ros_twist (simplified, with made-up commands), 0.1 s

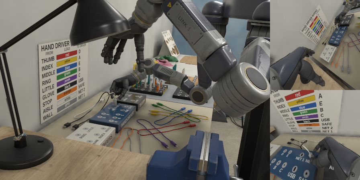R 461 -342 75, 29 68 -68, 91 -42 -3, 12, tips 16 28 124, 15 66 125, 7 44 72, -10 41 63, -22 40 58. L 480 168 338, 5 2 -100, -59 81 -2, 96, tips 15 12 123, 21 -106 124, 4 -106 125, -13 -107 122, -28 -104 102. Base. Camera 578 980 500, -15 -95 -28, -99 14 6

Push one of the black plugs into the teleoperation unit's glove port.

right_twist: {linear: {x: 0.018, y: 0.002, z: 0.248}, angular: {x: -0.08, y: 0.02, z: 0.00}}
right_gripper: {position: 0.012}
right_thumb: {thumb_x: 0.000, thumb_y: 0.000, thumb_z: 0.000}
right_index: {index_x: 0.000, index_y: 0.000, index_z: 0.000}
right_middle: {middle_x: 0.000, middle_y: 0.000, middle_z: 0.000}
right_ring: {ring_x: 0.000, ring_y: -0.003, ring_z: 0.013}
right_little: {little_x: 0.000, little_y: 0.000, little_z: 0.000}
left_twist: {linear: {x: 0.000, y: 0.000, z: 0.000}, angular: {x: 0.00, y: 0.00, z: 0.00}}
left_gripper: {position: 0.096}
left_thumb: {thumb_x: 0.000, thumb_y: 0.000, thumb_z: 0.000}
left_index: {index_x: 0.000, index_y: 0.000, index_z: 0.000}
left_middle: {middle_x: 0.000, middle_y: 0.000, middle_z: 0.000}
left_ring: {ring_x: 0.000, ring_y: 0.000, ring_z: 0.000}
left_little: {little_x: 0.000, little_y: 0.000, little_z: 0.000}
cmd_vel: {linear: {x: 0.000, y: 0.000}, angular: {z: 0.00}}
